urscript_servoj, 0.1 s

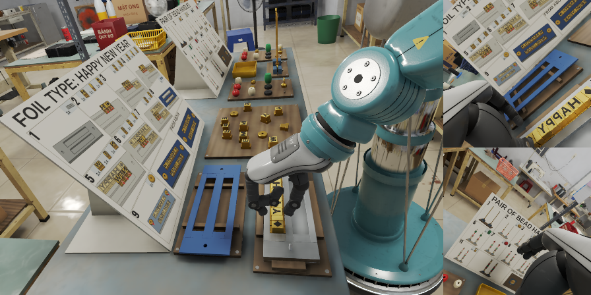R joints 41 8 -35 118 8 -114 38, 464 -89 320, 0 0 -100, 100 0 0, 96, tips 15 -12 123, 21 106 124, 4 106 125. L joints -56 64 13 101 14 -18 64, 245 533 55, 0 -1 -100, -96 -28 0, 12, tips 15 -28 124, 15 -66 126, 7 -43 74. Torso joints 426. Base. Camera 170 821 379, 38 -73 -56, -92 -38 -13
servoj([0.7234, 0.1378, -0.6085, 2.0550, 0.1411, -1.9940, 0.6680]) # right
rq_move(0) # right
set_thumb([0.015, -0.012, 0.123]) # right
set_index([0.021, 0.106, 0.124]) # right
set_middle([0.004, 0.106, 0.125]) # right
servoj([-0.9823, 1.1143, 0.2256, 1.7621, 0.2367, -0.3063, 1.1122]) # left
rq_move(223) # left
set_thumb([0.015, -0.028, 0.124]) # left
set_index([0.015, -0.066, 0.126]) # left
set_middle([0.007, -0.043, 0.074]) # left
set_torso([0.426])
set_base([0.000, 0.000, 0.0000])

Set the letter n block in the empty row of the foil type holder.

servoj([0.7311, 0.1351, -0.6060, 2.0574, 0.1434, -2.0035, 0.6669]) # right
servoj([-0.9812, 1.1261, 0.2253, 1.8261, 0.1989, -0.3710, 1.1636]) # left
rq_move(218) # left
set_index([0.015, -0.068, 0.126]) # left
set_middle([0.006, -0.044, 0.074]) # left
set_torso([0.423])
set_base([0.000, 0.000, 0.0002])
